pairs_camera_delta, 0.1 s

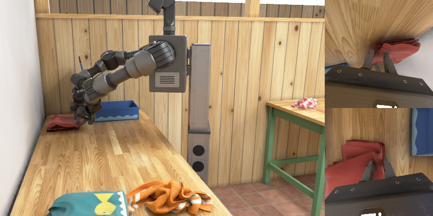R -561 61 1998, -22 77 60, 90 -9 43, 28. L -520 93 1884, -60 56 57, -80 -37 -48, 28. Base. Camera 590, 0 -97 -24

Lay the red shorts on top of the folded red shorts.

R: position x=+1 y=-6 z=-5 rotation rx=-0.7 ry=-0.5 rz=-0.2 grip=+1 | L: position x=+6 y=-9 z=-5 rotation rx=-1.7 ry=+0.7 rz=-0.6 | base forward=+0 left=+0 turn_left=+0.0
